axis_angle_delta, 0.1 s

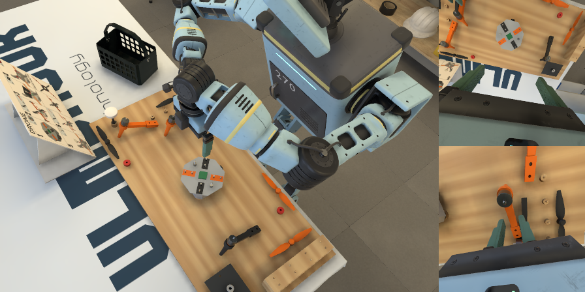R 353 -282 848, 22 1 -98, 1 -100 -1, 29. L 499 -1 1144, 0 0 -100, 0 100 0, 110. Base. Camera 815 453 1946, -37 -41 -83, -81 59 7

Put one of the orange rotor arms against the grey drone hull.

right position: 0.3 0.0 -1.8; rotation: -0.68 0.73 0.03 0.6
left position: 0.0 0.0 0.0
base: 0.0 0.0 0.0
